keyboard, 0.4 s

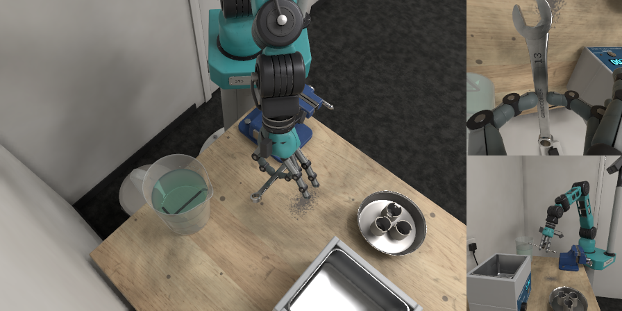R 68 700 325, 2 91 -41, 83 -25 -50, 8, tips 0 -14 108, 19 76 116, 0 8 109, -19 75 117. Camera 861, -3 88 47, 100 3 0

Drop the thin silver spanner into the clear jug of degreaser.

> a75 r75 s6 k25 q7 j14 x8 thumb 0 2 -1 index 0 -7 4 middle 0 -3 -1 ring 0 -6 4
